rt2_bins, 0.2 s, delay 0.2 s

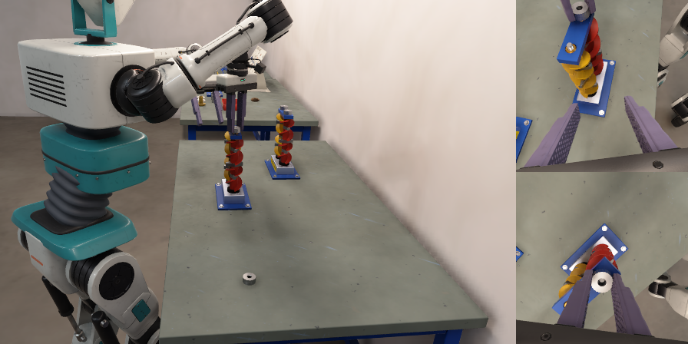R 448 -129 259, 0 1 -100, -99 10 0, 28. L 509 40 234, -25 -53 -81, -91 42 0, 67. Base. Camera -541 -990 629, 74 57 -37, 62 -78 5

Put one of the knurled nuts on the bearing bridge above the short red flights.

0 128 128 128 128 128 127 175 128 128 128 128 128 128 122 128 128 128
